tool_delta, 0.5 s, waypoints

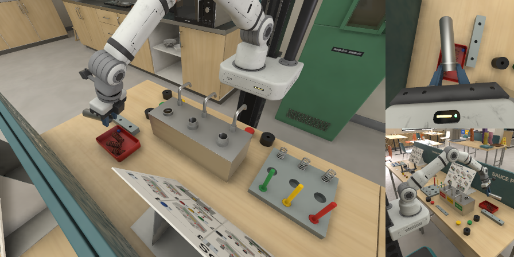R -303 401 462, -36 92 16, 39 -1 92, 31. Base. Camera 556, -1 70 72, 100 2 0

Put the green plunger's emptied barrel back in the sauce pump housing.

R486545417500434492469 B500500500
